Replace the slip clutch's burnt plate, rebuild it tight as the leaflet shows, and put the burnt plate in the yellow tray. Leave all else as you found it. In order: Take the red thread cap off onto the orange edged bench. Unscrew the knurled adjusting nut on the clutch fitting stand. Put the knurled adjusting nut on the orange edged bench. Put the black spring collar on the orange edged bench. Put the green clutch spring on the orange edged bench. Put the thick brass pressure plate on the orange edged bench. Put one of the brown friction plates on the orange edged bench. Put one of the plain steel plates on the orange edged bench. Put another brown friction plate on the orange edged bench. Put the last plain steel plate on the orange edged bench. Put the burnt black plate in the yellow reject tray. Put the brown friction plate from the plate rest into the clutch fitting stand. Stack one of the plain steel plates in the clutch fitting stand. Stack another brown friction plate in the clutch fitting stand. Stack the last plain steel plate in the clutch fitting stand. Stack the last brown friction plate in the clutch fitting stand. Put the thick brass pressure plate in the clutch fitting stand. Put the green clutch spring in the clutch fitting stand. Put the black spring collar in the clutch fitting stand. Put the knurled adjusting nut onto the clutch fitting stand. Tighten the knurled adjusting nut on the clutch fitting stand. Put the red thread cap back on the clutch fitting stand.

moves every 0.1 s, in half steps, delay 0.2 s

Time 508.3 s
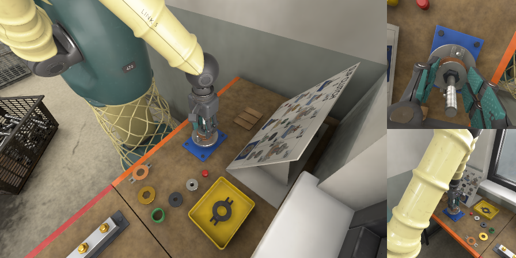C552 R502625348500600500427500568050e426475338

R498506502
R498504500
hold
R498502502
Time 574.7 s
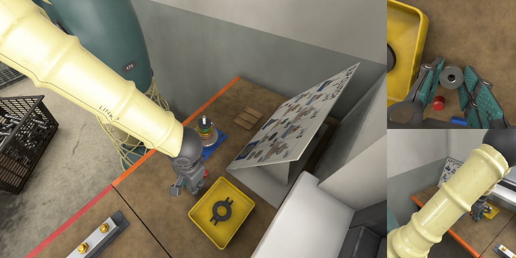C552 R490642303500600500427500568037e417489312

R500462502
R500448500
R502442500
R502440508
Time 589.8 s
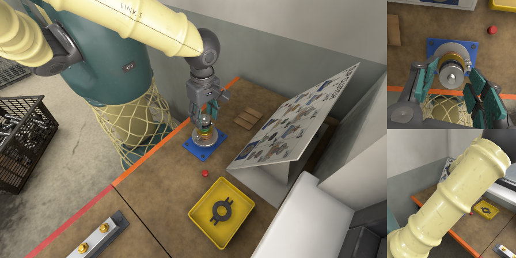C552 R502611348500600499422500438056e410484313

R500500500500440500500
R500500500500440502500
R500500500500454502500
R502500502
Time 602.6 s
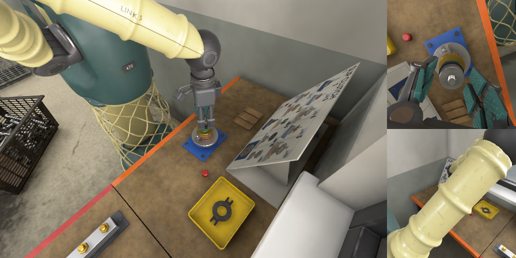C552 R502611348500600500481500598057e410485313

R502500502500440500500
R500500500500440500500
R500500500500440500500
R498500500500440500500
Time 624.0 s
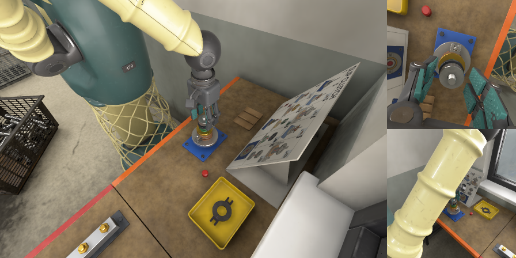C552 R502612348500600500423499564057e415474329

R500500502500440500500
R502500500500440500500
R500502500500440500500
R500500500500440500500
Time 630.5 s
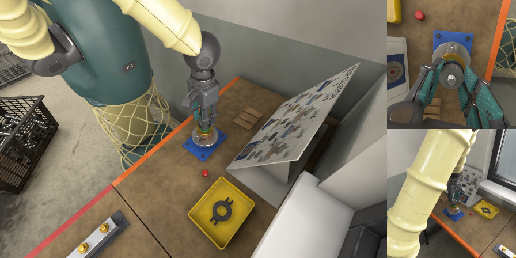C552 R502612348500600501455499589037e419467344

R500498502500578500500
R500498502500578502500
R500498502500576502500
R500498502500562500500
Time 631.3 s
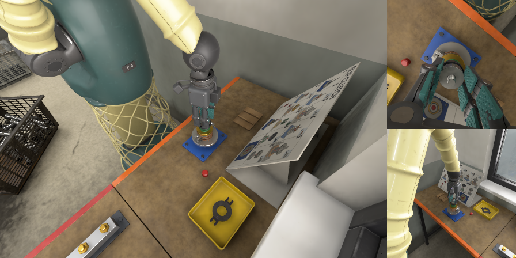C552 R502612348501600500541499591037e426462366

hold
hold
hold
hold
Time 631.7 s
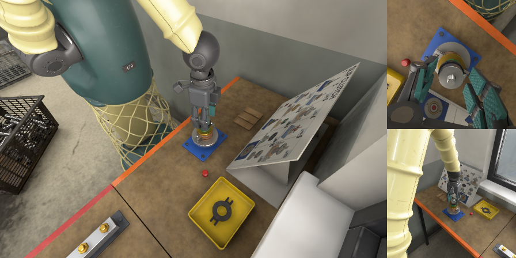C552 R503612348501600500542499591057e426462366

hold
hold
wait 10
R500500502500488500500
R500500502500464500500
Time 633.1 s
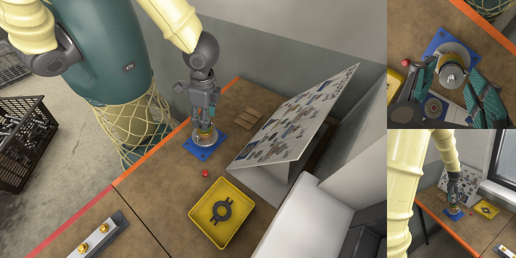C552 R502612348501600500541499591057e426463365

R500500500500446500500
R500498498500440500500
R500500500500440500500
R500500502500440500500
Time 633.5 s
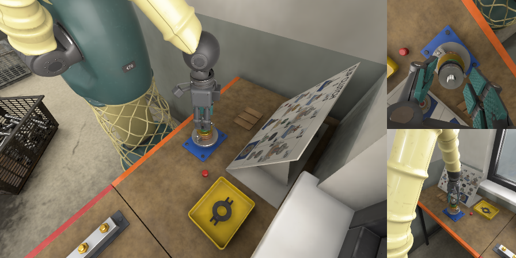C552 R502612348501600501513499599057e424463360

R500500500500440500500
R500500500500440500500
R500500500500440500500
R502498502500440500500
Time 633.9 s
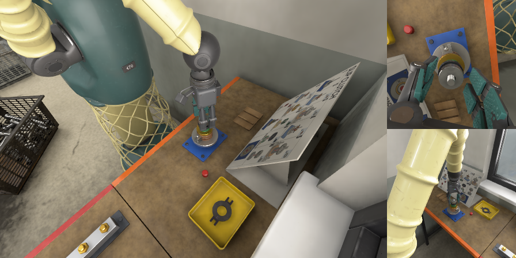C552 R502612348500600501467499594057e421466349

R502500502500440500500
R500500500500440500500
R500500500500442500500
R500500500500440500500
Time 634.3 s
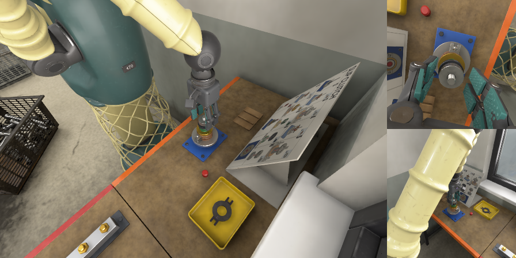C552 R502612348500600500428499569057e418470338

R500500500500440500500
R500500500500440500500
R500500502500442500500
R500500502500442500500
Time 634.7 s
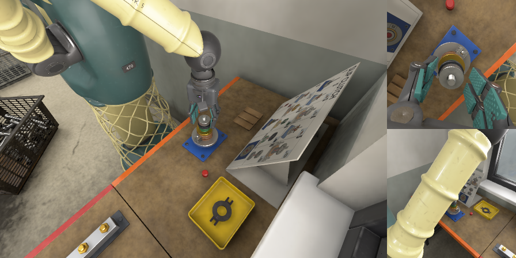C552 R503612348500600500403500523057e414476325

R502500502500440500500
R500500500500440500500
R500500498500440500500
R500500500500440500500
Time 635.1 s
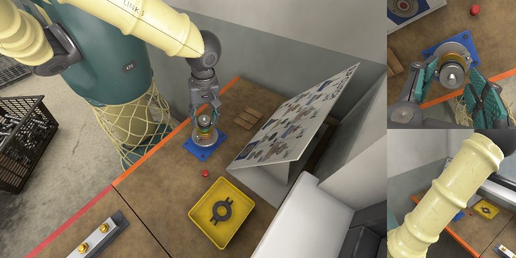C552 R503612348500600500401499484057e412481319

R500500500500440502500
R500500502500440502500
R500500502500440500500
R498500500500440500500
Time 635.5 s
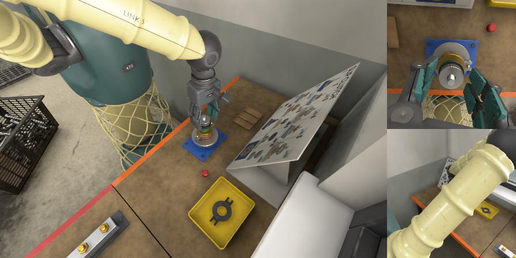C552 R503612348499600499423499436057e410488310

R500500500502440500500
R500502500502452500500
R500500500500476500500
hold
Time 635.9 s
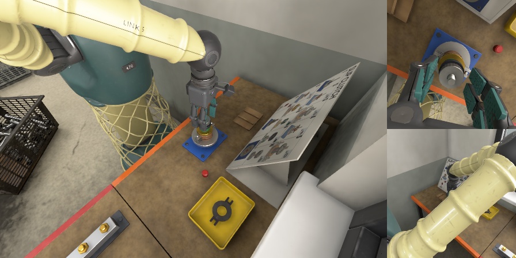C552 R502612348499600500456499410057e409494304

hold
hold
hold
hold
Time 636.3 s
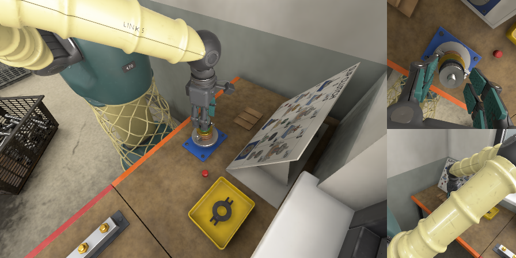C552 R502612348499600499459499409057e409494303

hold
R502500502500500500460
R502500500500500500460
R500500500500500500460
R500500500500500500490
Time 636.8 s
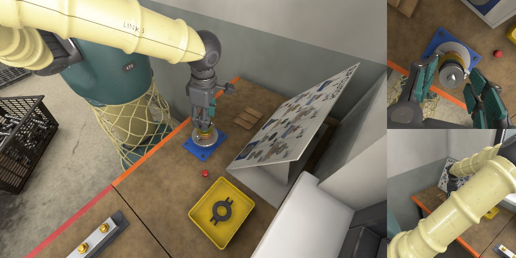C552 R502612348499600499459499409052e409494304

R500500500500500500490
R500500500500500500490
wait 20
R500500500500516500500
R500500500500546500500
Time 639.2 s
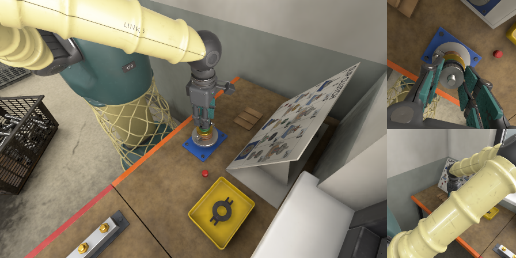C552 R502612348499600499459499409037e409494304

R500500502500570500500
R500500502500578500500
R500500502500578500500
R500500502500578500500
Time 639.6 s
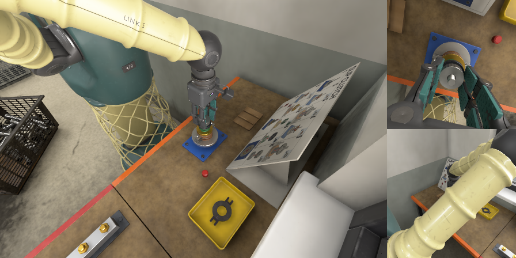C552 R502612348499600500428499431037e410490308

R500500502500578500500
R500500502500578500500
R500500502498578500500
R500500502498576500500
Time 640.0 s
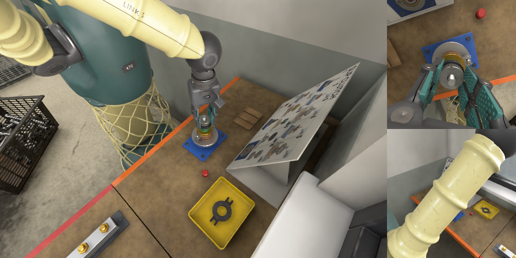C552 R502612348499600501400499492037e413479321

R500500502498576500500
R500500500500578500500
R500498500500578500500
R500498500498578502500
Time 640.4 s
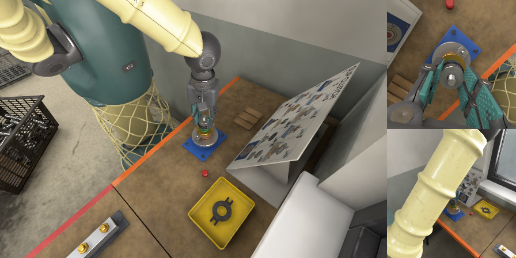C552 R502612348500600501413499549037e416472334

R502498502498578502500
R502498502500576502500
R502498502500576500500
R500498502500578500500
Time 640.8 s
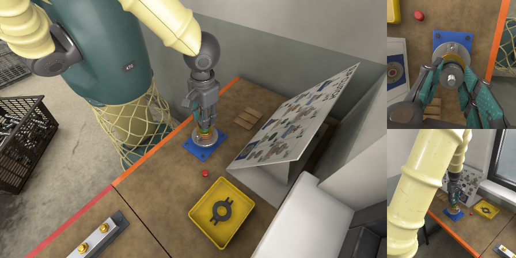C552 R502612348500600501449499586037e420467345

R500498502498578500500
R500498502498576502500
R500498502500574502500
R500498502500562502500
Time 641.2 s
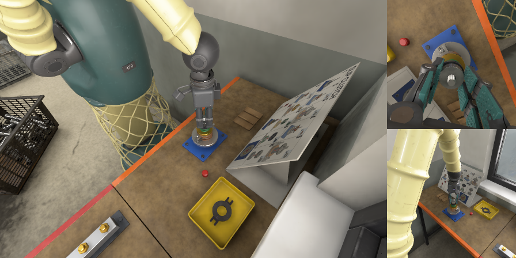C552 R502612348501600501506499600037e424463359

R500498500498532500500
R500498500498510500500
hold
hold
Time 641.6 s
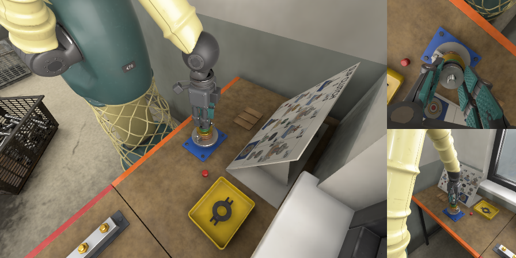C552 R502612348501600501542499591037e428462370

R502498502500498500520e512500535
hold
hold
hold
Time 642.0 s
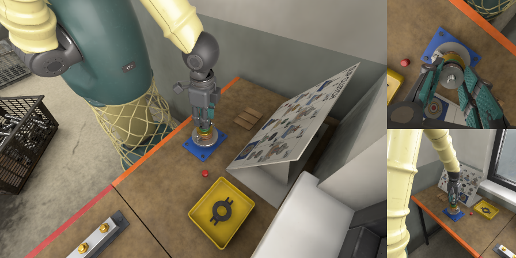C552 R503612348501600501541499591049e429462374

hold
R498500500
hold
R500500500
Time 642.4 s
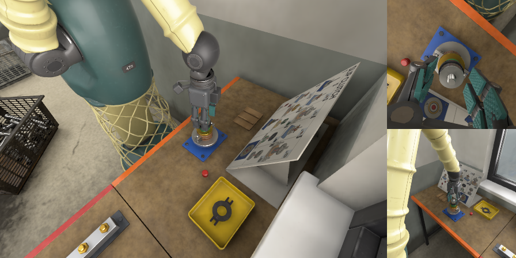C552 R503612348501600501541499591057e429462374

hold
hold
hold
hold
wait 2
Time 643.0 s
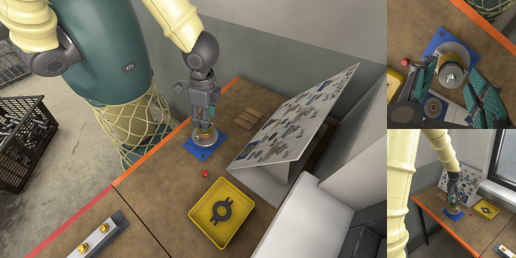C552 R503612348501600501541499591057e429462374

R500500500500500500460
R500500500500500500460
R500500500500500500460
R500500502500500500490
R500500502500500500490
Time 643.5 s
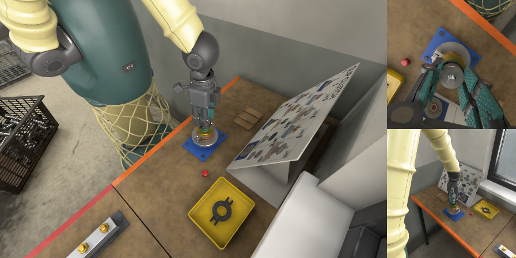C552 R502612348501600501541499591037e429462374

R500500502500500500490
hold
hold
R500500500
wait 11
R500500500500500500519
hold
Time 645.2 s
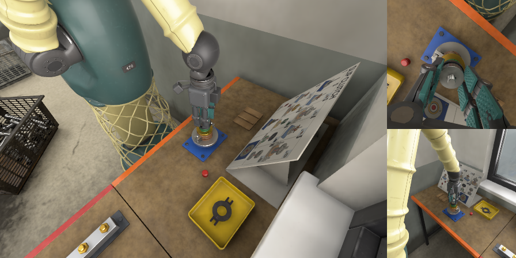C552 R502612348501600501541499591037e429462374

hold
hold
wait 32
Re495500486
Re484502457
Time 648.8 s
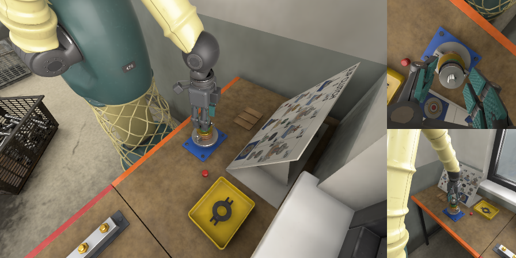C552 R502612348501600501541499591056e430462374

Re478504439
Re476506430
Re476510430
Re476512428
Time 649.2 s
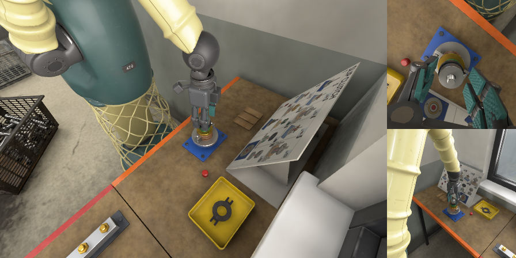C552 R502612348501600501541499591056e425463363

Re476516428
Re476520428
Re476524426
Re477528422
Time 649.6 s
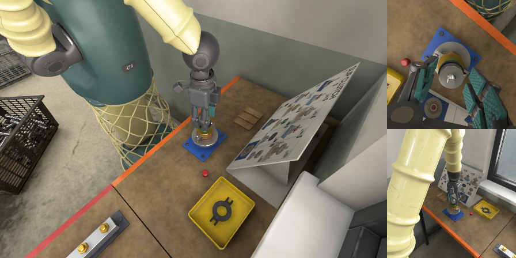C552 R503612348501600500541499591056e421465351

Re477532420
Re477538422
Re477542422
Re484536439
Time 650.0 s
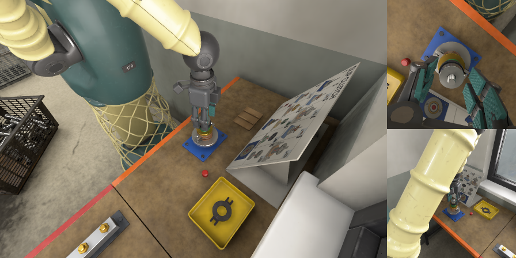C552 R502612348501600500541499591056e416471335

hold
hold
hold
R500500500500484500500
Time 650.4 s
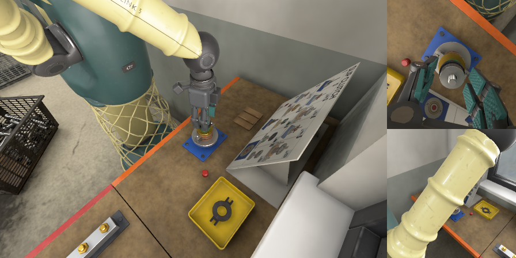C552 R502612347501600501541499591056e413478323

R500500500500458500500
R500500500500444500500
R500500502500440500500
R500500502500440500500
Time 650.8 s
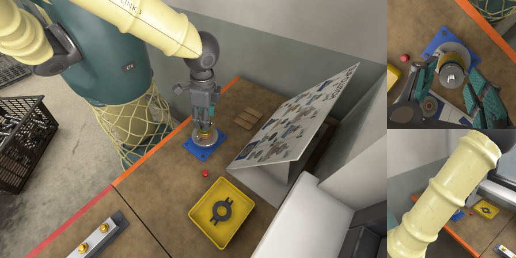C552 R503612348501600501521499598056e411481318

R500500500500440500500
R500500498500440500500
R500500500500440500500
R500500502498440498500
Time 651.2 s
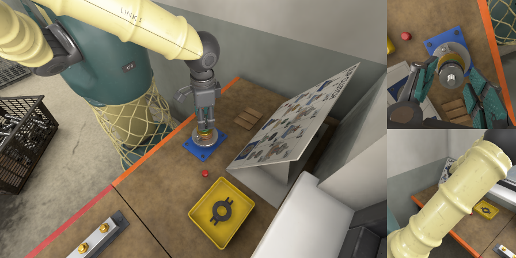C552 R502612348501600501475499597056e409487310

R500500502498440498500
R500500502500440500500
R500500502500440500500
R500500500500440500500
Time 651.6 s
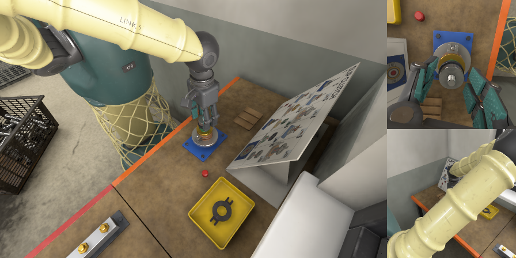C552 R502612348501600500439500579056e408491306

R500500500500440500500
R500500502500440500500
R502500500498440500500
R500500500498440500500
